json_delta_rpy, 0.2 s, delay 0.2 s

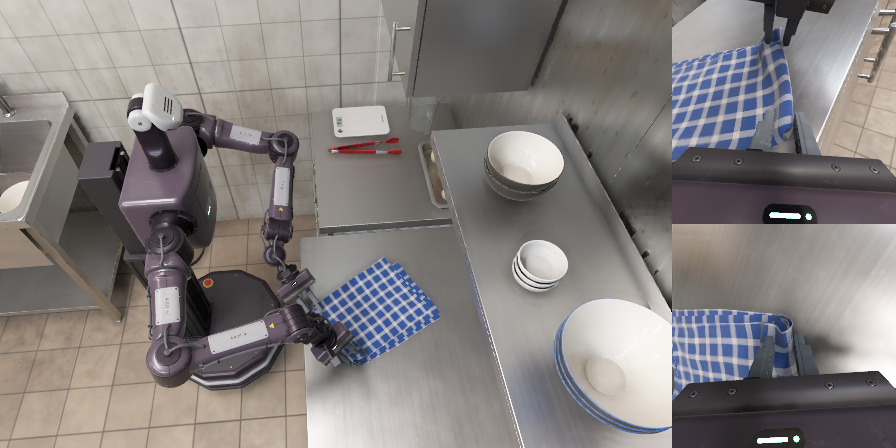R 521 -438 881, 51 -6 -86, -75 -52 -40, 23. L 428 -293 878, 52 -66 -54, -85 -42 -31, 23. Camera 463 -913 2172, 3 59 -81, 100 -8 -2

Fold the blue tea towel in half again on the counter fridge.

{"right": {"position": {"x": 0.2, "y": 0.2, "z": 2.5}, "grip": 0.23}, "left": {"position": {"x": -0.1, "y": -0.1, "z": 2.8}, "grip": 0.23}}
